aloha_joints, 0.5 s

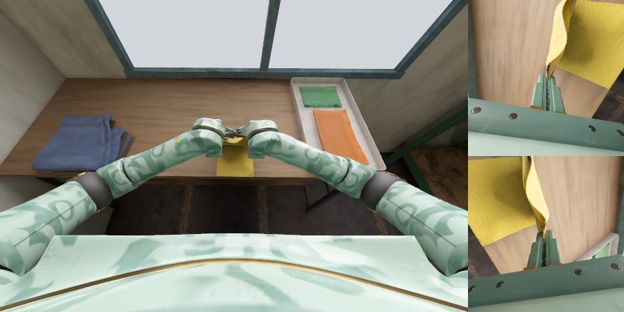R joints 41 21 -66 107 45 -106 10, 475 -66 897, 56 2 -83, 83 0 56, 3. L joints 41 20 -64 106 45 -106 9, 477 59 899, 56 -2 -83, -83 1 -56, 2. Torso joints 388. Base. Head 0 60. Camera 116 0 1408, 50 0 -87, 0 -100 0
[0.711, 0.346, -1.122, 1.850, 0.777, -1.854, 0.149, 0.02, 0.718, 0.374, -1.144, 1.866, 0.777, -1.845, 0.175, 0.02, 0.388, 0.000, 0.000, 0.000, 0.001, 1.048]

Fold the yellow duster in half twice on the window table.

[0.597, 0.404, -1.286, 1.942, 0.404, -1.762, 0.288, 0.00, 0.601, 0.426, -1.296, 1.948, 0.400, -1.751, 0.303, 0.01, 0.388, 0.000, 0.000, 0.000, 0.001, 1.047]
